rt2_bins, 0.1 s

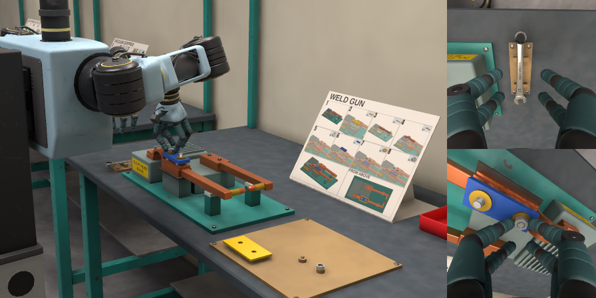R 451 142 130, 16 8 -98, -42 91 0, 16, tips 19 -16 130, 19 16 130, -19 14 130, -19 -16 130. L 448 426 130, 3 3 -100, 11 99 3, 49, tips 19 33 131, 19 -32 131, -19 -32 131, -19 33 131. Base. Camera -524 -1290 611, 60 75 -27, 78 -63 1

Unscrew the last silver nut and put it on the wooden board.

0 125 130 128 128 128 173 255 128 128 128 128 127 127 128 127 127 128 129 128 128 128 128 128 128 128 142 128 128 128 128 128 128 128 128 128 128 128 128 128 128 128
